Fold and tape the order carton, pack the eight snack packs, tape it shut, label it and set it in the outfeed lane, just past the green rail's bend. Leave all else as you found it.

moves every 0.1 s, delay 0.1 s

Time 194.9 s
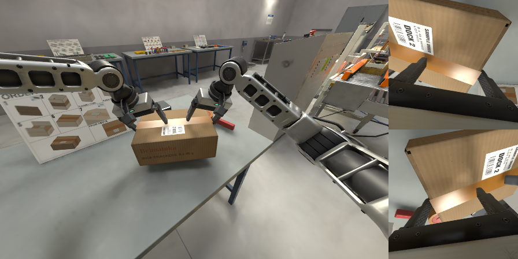C538 R507570355464590524408469478097e578555306 L460572349522592533404526494110e401507278 E492538

B498500483
B498500483
B498500484
B498500485
B498501486
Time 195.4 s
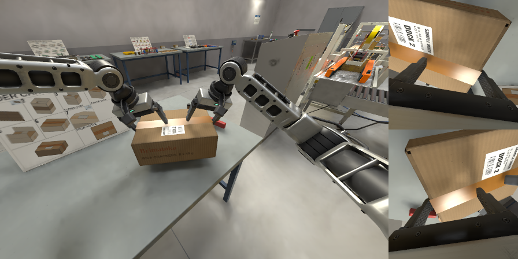C538 R507570355464590524408469478097e578555306 L460572349522592533404526494110e401507278 E492538

B499501487
B499500489
B499499491
B499500494
B500500497
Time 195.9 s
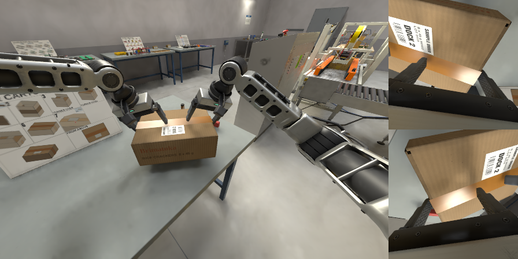C538 R507570355464590524408469478097e578555305 L460572349522592533403526494110e401507278 E492538

hold
B500500498
B499500495
B499500492
B499500490
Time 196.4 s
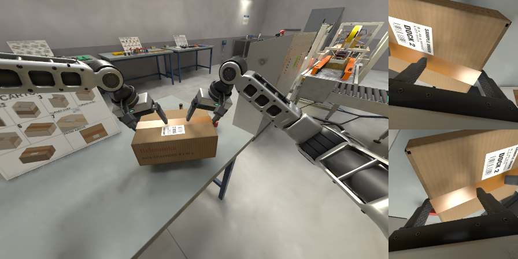C538 R507570356464590524408469478097e578555306 L460572350522592533404526494110e401507278 E492538

B498500488
B498500487
B498500485
B498500484
B498500484
